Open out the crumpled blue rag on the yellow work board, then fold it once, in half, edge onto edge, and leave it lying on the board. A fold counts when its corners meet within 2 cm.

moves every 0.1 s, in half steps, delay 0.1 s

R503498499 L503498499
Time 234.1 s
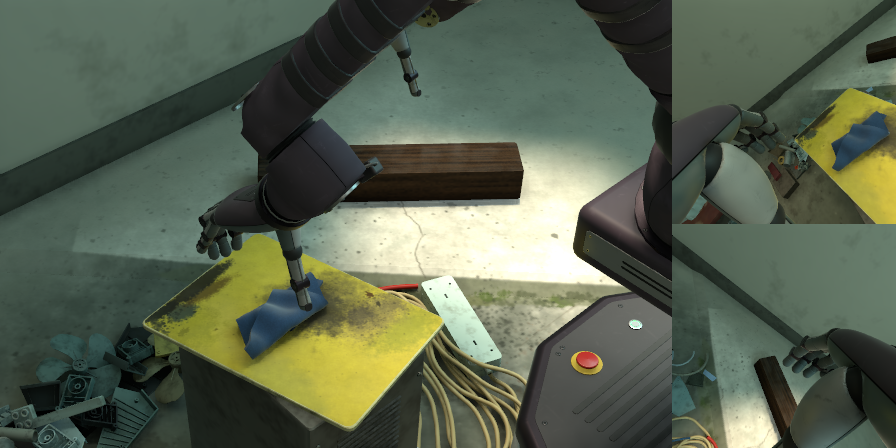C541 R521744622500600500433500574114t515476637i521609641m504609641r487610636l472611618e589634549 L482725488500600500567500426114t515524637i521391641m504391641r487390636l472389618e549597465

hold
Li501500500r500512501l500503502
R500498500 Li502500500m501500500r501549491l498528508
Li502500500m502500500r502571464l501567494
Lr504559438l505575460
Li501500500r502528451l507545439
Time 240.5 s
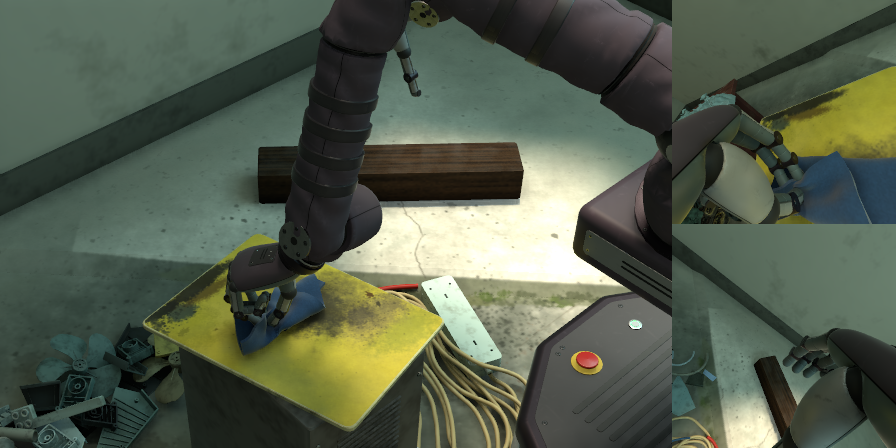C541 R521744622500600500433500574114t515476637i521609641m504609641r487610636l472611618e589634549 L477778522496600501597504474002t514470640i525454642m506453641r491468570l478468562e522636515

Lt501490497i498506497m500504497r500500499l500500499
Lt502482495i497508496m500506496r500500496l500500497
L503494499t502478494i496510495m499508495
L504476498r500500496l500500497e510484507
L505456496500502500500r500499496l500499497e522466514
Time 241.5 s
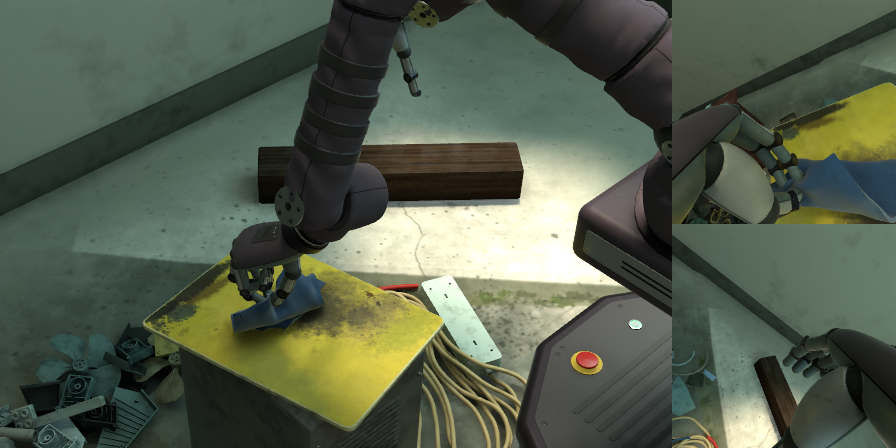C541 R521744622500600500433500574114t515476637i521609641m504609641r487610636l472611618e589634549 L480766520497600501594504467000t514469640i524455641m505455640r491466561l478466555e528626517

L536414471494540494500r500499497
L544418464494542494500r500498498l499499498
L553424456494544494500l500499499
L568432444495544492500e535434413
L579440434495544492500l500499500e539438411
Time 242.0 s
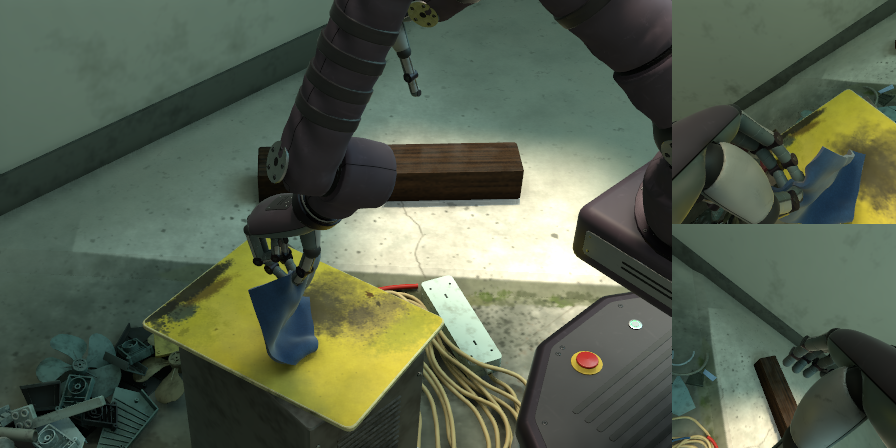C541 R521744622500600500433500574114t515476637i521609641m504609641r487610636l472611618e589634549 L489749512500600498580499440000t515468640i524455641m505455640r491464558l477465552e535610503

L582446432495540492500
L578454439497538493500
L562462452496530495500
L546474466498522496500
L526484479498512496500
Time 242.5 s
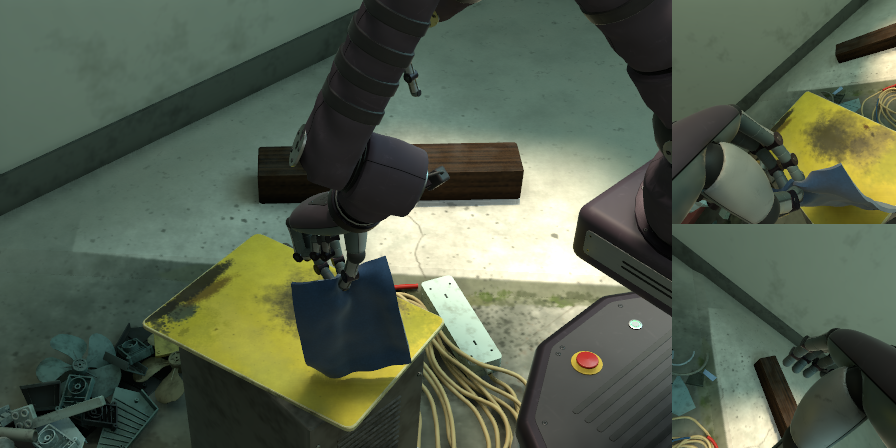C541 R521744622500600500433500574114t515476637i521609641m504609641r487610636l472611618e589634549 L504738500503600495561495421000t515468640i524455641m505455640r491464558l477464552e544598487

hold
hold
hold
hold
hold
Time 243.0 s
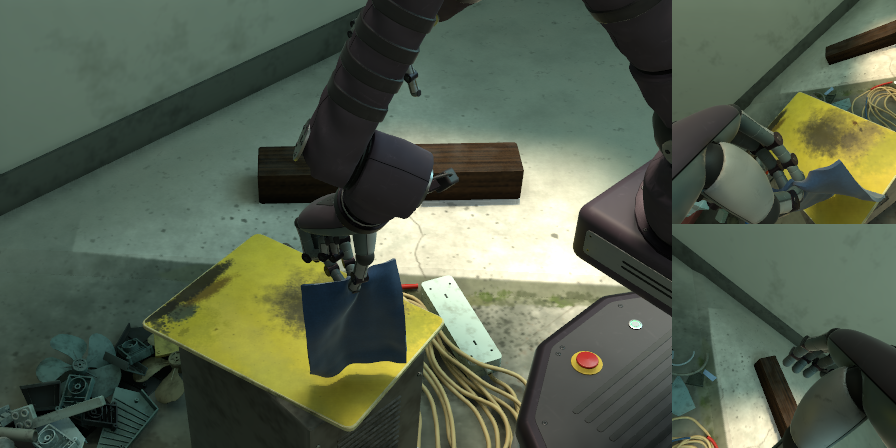C541 R521744622500600500433500574114t515476637i521609641m504609641r487610636l472611618e589634549 L506737498504600495558493419000t515468640i524455641m505455640r491464558l477464552e546596486

hold
hold
hold
L491516518498500499500
L477534535495500497500
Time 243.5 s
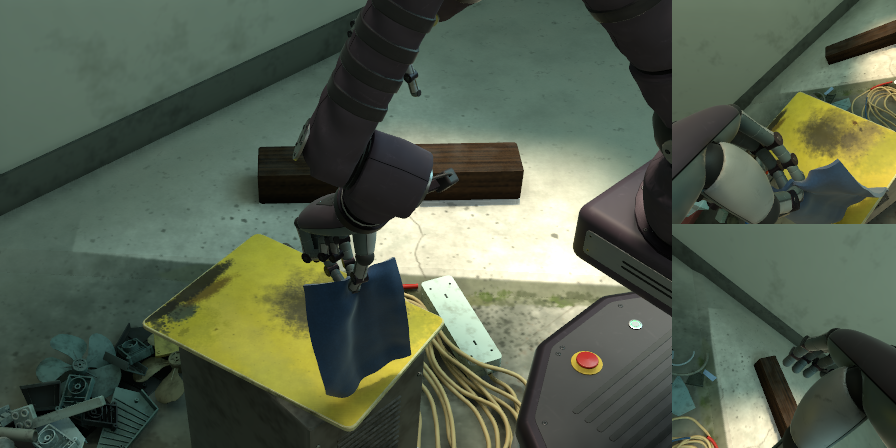C541 R521744622500600500433500574114t515476637i521609641m504609641r487610636l472611618e589634549 L506737498504600495558493419000t515468640i524455641m505455640r491464558l477464552e546596486

L462550559492500495500
L450554573490500493500
L441548588490502493500
L435542596492500495500e474558607
L432544601489500495500
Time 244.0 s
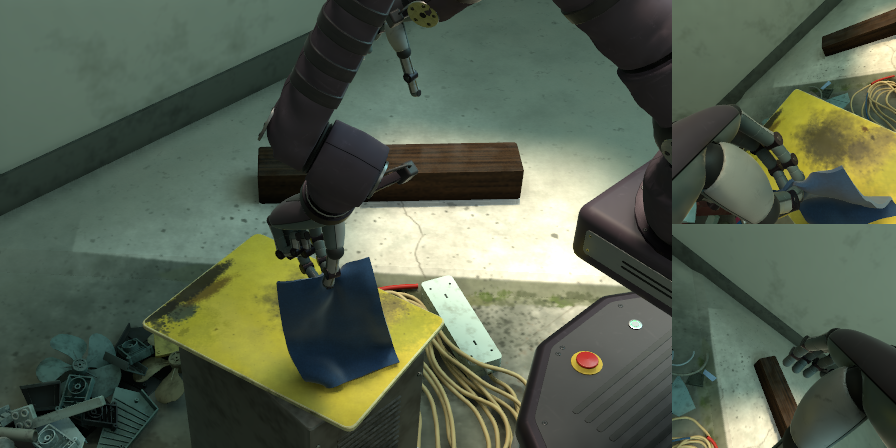C541 R521744622500600500433500574114t515476637i521609641m504609641r487610636l472611618e589634549 L497748511509599488557485419000t515468640i524455641m505455640r491464558l477464552e538605500

L432552601487500494500
L431564598485500493500
L435574593485500490500
L439580587483500489500e502634625
L446582579482500488500
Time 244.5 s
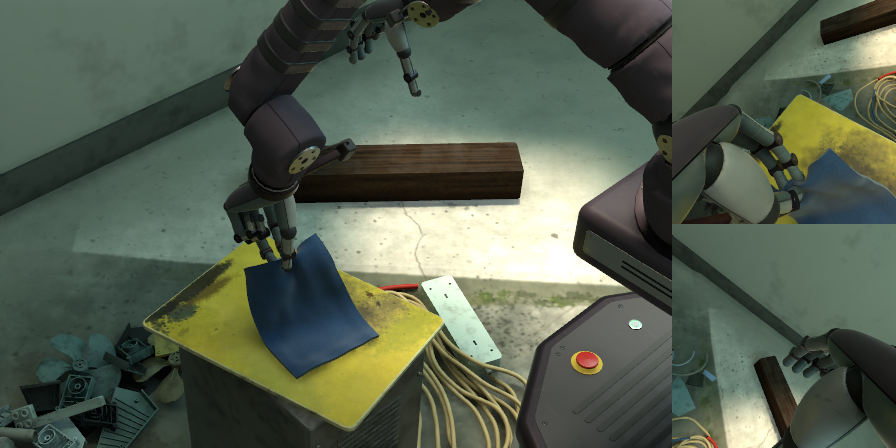C541 R521744622500600500433500574114t515476637i521609641m504609641r487610636l472611618e589634549 L482761532516596479556474421000t515468640i524455641m505455640r491464558l477464552e535623526

L455576569482500491500
L462566559487500494500
L468554546
L473544537
L485526523
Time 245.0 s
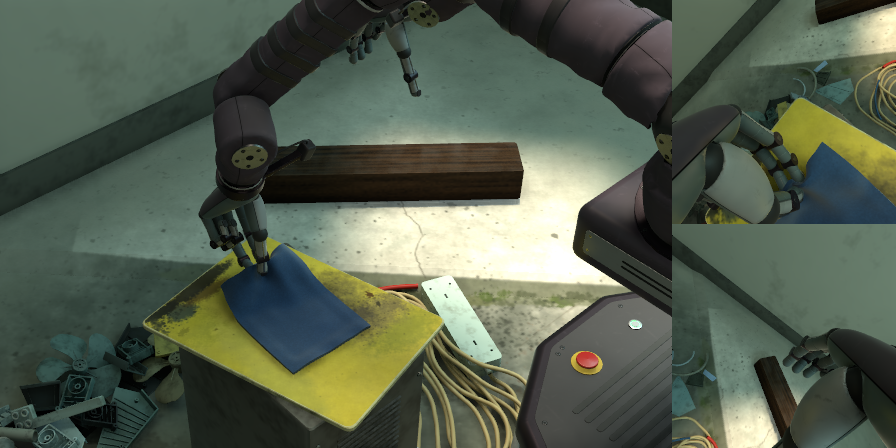C541 R521744622500600500433500574114t515476637i521609641m504609641r487610636l472611618e589634549 L473776545522593469553462424000t515469640i524455641m505456640r491464558l477464552e536650543

L492512512
hold
hold
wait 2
Lt502482494i497509495m500506496
Lt501492497i499500498m501497499r500502504l500502504
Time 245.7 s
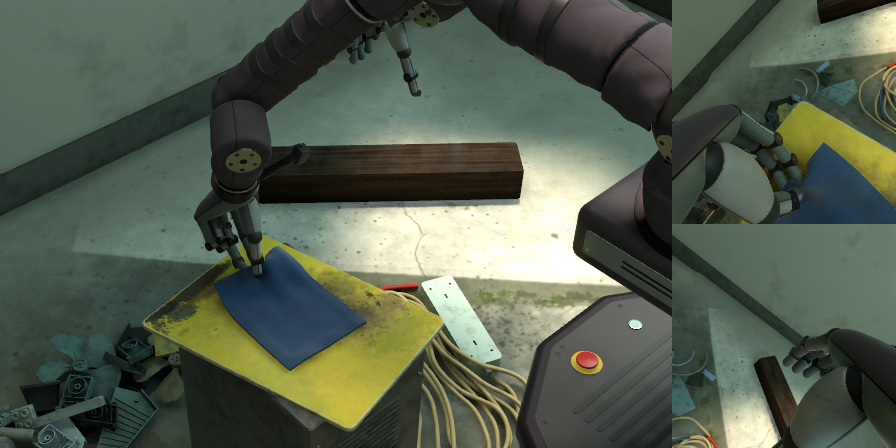C541 R521744622500600500433500574114t515476637i521609641m504609641r487610636l472611618e589634549 L471779547522593470554463424000t515469640i524455641m505456640r491464558l477464552e535655544

Lt500507500i501485500m501484501r500504509l500501506
Lt500514500i500483500m501482501r500501509l501503509
Lt500517501i500482500m500482501r500501507l500501506
Lt500510500i499491499m500491500r500501505l500502504
Lt500503500m500497500r500502503l500501502
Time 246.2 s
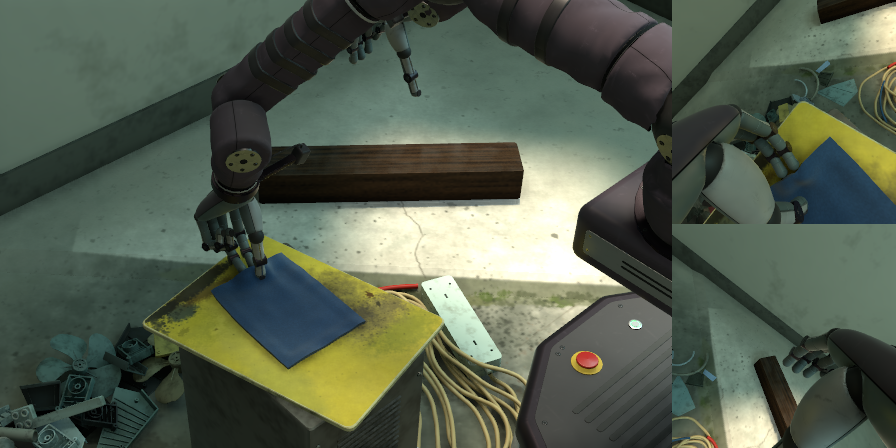C541 R521744622500600500433500574114t515476637i521609641m504609641r487610636l472611618e589634549 L471779547522593470554463424032t515482640i524435641m506435640r491467568l477467561e535654544

hold
L499492502t500499500
L492478512i500500501
L488462518502500501500
L489446517504500505500
L500436500509498508500
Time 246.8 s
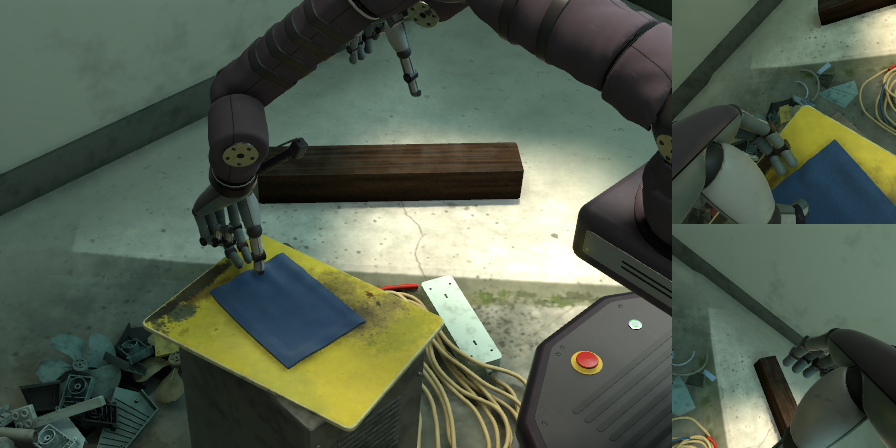C541 R521744622500600500433500574114t515476637i521609641m504609641r487610636l472611618e589634549 L470776548522593470554463424034t515482639i524433641m506434640r491468570l478468563e536653544

L517428478516496513500e505406470
L538432453521494516500
L560452429522492517500
L573474416524492518500
L578490412521494516500e452416342
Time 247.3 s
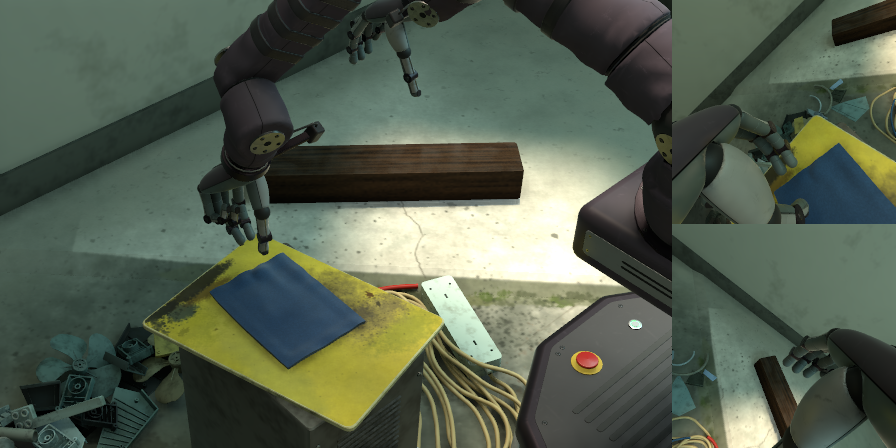C541 R521744622500600500433500574114t515476637i521609641m504609641r487610636l472611618e589634549 L474763544513597481559477422034t515482639i524433641m506434640r491468570l478468563e535633535

L576494416521494516500e467448378
L574502422520496513500e480478428
L571514420519494515500e480504458
L565530423517494514500
L557544427514496511500
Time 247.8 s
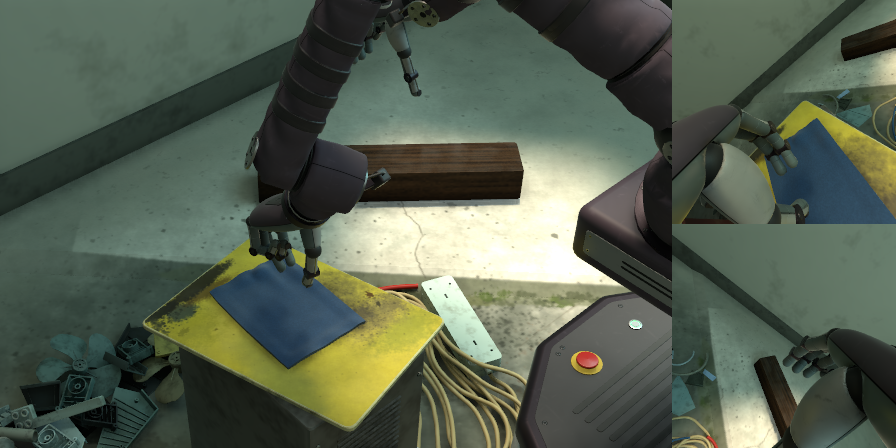C541 R521744622500600500433500574114t515476637i521609641m504609641r487610636l472611618e589634549 L490763527503600497564496423034t515482639i524433641m506434640r491468570l478468563e529621511

L546548444511498509500
L536542459508498505500
L524528475505498503500
hold
L506504494
